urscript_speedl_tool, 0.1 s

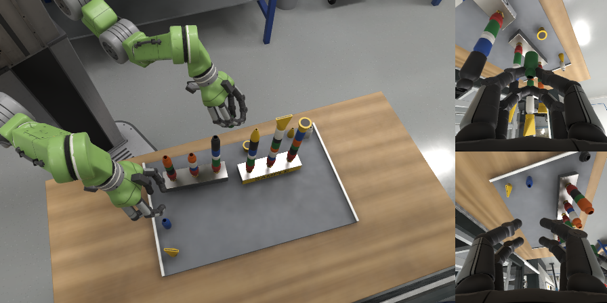R -162 737 244, 38 93 2, -2 -1 100, 29, tips 18 -22 146, 18 22 147, -18 22 146, -18 -22 146. L 32 756 480, 48 85 -21, 41 -1 91, 8, tips 19 11 144, 18 -14 145, -18 -6 145, -18 3 145. Base. Camera 992, 1 89 45, 100 -1 0

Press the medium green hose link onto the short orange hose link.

speedl(in_tool([0.139, -0.156, 0.011, 0.02, -0.02, -0.04]), a=5) # right
rq_move(197) # right
set_thumb([0.000, 0.000, 0.000]) # right
set_index([0.000, 0.000, 0.000]) # right
set_middle([0.000, 0.000, 0.000]) # right
set_ring([0.000, 0.000, 0.000]) # right
speedl(in_tool([0.073, -0.156, -0.158, 0.00, 0.00, 0.00]), a=5) # left
rq_move(255) # left
set_thumb([0.000, 0.000, 0.000]) # left
set_index([0.000, 0.000, 0.000]) # left
set_middle([0.000, 0.000, 0.000]) # left
set_ring([0.000, 0.000, 0.000]) # left
set_base([0.000, 0.000, 0.00])
